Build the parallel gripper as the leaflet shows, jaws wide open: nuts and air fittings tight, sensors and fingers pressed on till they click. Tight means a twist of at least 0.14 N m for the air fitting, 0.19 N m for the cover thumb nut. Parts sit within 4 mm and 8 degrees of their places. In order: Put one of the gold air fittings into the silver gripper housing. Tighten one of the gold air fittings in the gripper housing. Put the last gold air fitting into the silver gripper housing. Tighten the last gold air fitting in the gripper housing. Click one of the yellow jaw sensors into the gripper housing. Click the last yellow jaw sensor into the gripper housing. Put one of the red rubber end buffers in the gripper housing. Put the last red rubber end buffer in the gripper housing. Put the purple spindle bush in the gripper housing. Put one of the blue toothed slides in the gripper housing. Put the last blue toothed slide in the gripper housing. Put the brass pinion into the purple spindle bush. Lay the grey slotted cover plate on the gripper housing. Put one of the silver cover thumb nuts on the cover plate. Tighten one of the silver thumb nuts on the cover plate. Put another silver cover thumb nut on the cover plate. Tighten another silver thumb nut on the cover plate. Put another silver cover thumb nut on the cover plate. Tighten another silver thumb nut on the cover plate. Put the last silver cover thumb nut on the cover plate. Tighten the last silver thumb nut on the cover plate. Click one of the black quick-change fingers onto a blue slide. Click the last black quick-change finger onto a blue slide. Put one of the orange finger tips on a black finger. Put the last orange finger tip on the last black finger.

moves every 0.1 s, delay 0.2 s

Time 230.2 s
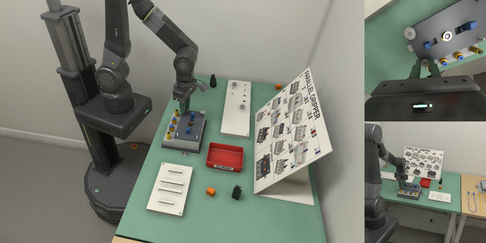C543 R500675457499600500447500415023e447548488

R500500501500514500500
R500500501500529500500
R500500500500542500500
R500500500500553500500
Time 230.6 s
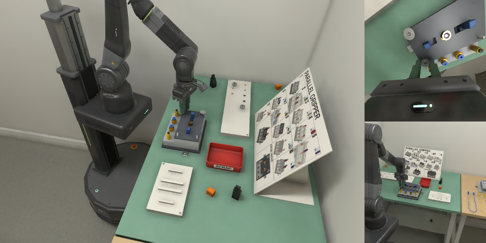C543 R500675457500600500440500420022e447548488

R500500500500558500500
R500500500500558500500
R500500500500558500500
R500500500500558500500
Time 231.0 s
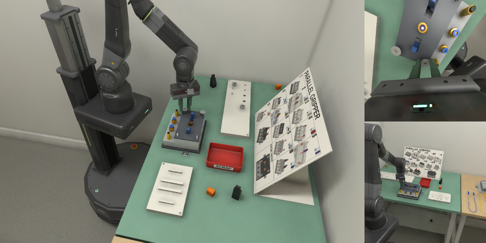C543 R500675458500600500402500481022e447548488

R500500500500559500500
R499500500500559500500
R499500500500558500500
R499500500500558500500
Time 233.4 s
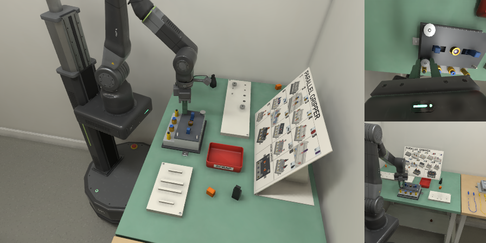C543 R500676457500600500497500400022e447548488

hold
R500499500500497500500
R500499500500486500500
R500500500500473500500
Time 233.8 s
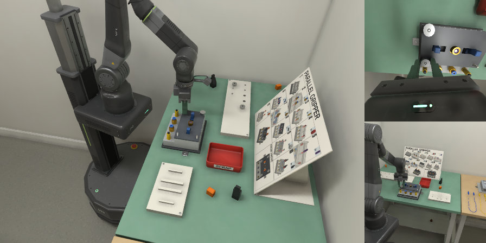C543 R500676458500600500497500400028e447548488

R500500500500458500500
R500500500500447500500
R499500500500443500500
R499500500500442500500
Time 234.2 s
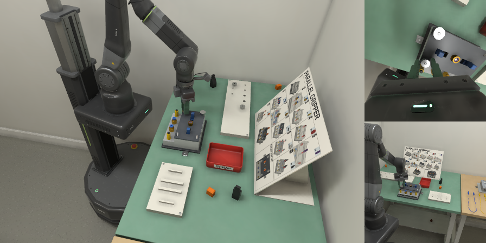C543 R500676458500600500535500406028e447548488

R499499500500442500500
R500499500500442500500
R500500501500441500500
R500500501500441500500
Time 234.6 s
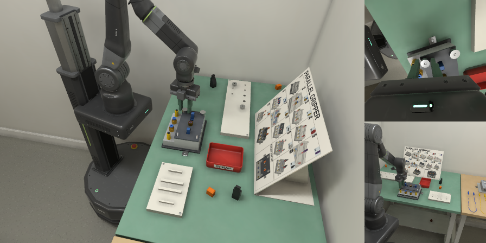C543 R500676457500600500594500466028e447548488

R499500500500442500500
R499500499500442500500
R499500500500442501500
R499500500500442501500
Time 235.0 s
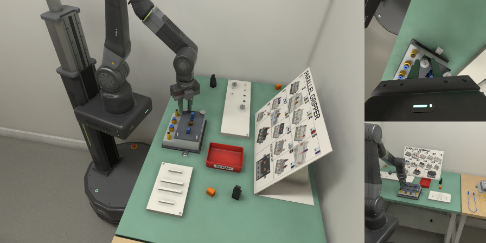C543 R500676458500600500586500551028e447548488

R499500500500441500500
R499499500500441500500
R499499500500442500500
R500500500500442500500
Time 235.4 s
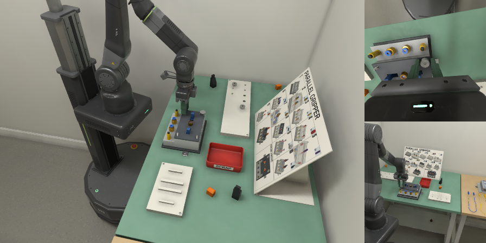C543 R500676458500600500516500599028e447548488

R500500500500442500500
R500499500500442500500
R499499500500441500500
R499499500500441500500
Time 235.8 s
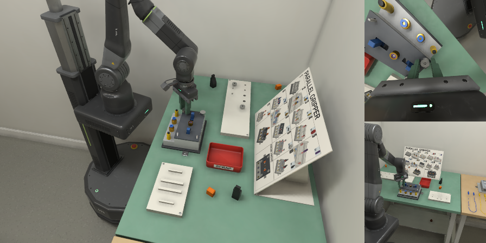C543 R500676458500600500434500575028e447548488

R499500500500442500500
R500500500500442500500
R499500500500442500500
R499499500500443500500
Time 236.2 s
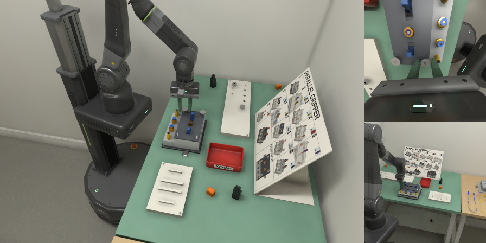C543 R500676458500600500400500497028e447548488

R499500500500452500500
R500500501500465500471
R500500501500481500500
hold
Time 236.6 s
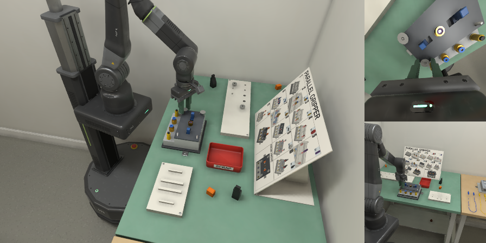C543 R500676457500600500434500425028e447548488

hold
hold
hold
R500499500500513500500
R501499500500529500500
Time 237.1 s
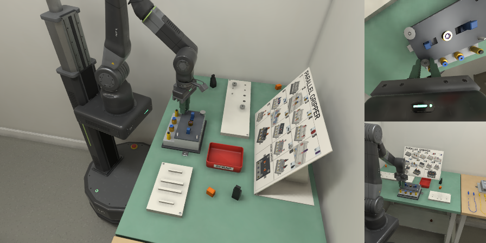C543 R500676457499600500447499415022e447548488

R501499500500543500500
R501499500500553499500
R500499500500558499500
R500499500500559500500
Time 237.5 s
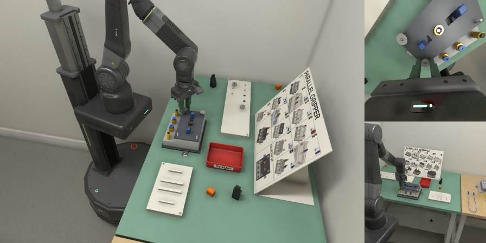C543 R500676458499600500419499441022e447548488

R500499500500558500500
R499499500500558500500
R499499500500559500500
R499499500500559500500
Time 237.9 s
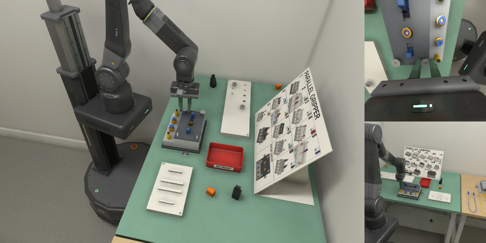C543 R500676458500600500403500524022e447548488

R499499500500558500500
R499499500499558500500
R499499500499558500500
R498499501500558500500
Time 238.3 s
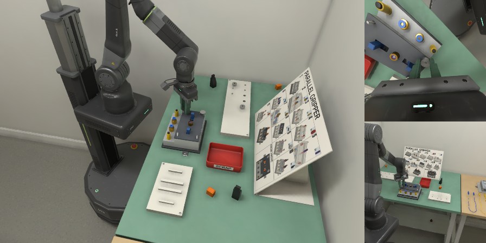C543 R501676458500600500456500590022e447548488

R498499501500559500500
R498499501500559500500
R498499501500558500500
R498499502500558500500
